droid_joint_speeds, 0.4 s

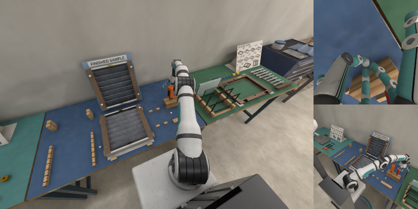R joints 27 70 41 0 69 157, 720 -332 93, 0 0 -100, -100 7 0, 14, tips 0 -15 146, 106 -35 135, 9 12 146, -9 12 147, -104 -34 137. Torso joints 753. Base. Camera 15 153 846, 59 -26 -77, -40 -92 0

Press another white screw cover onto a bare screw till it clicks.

[-0.23, -0.38, 0.56, 0.01, -0.19, -0.10, 0.93, 0.000, 0.000, 0.000, 0.000, 0.000, 0.000, 0.000, 0.000, 0.000, 0.000, 0.000, 0.000, 0.000, 0.000, 0.000, 0.000, 0.000, 0.000, 0.000]
